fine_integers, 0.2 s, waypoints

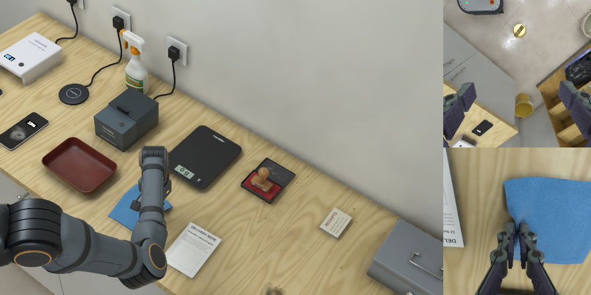R 445 -457 33, -1 -1 -100, 63 78 -2, 5. L 403 337 398, 0 0 -100, 0 100 0, 106. Camera -559 -385 1431, 65 -16 -74, -15 -99 7
44489,-45655,3270,-10407,-29568,271,520,40259,33652,39836,7,-31394,-21,10600

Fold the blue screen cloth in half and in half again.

45438,-44508,5978,-10236,-29145,1999,641,40184,33714,39840,3,-31409,-10,10600
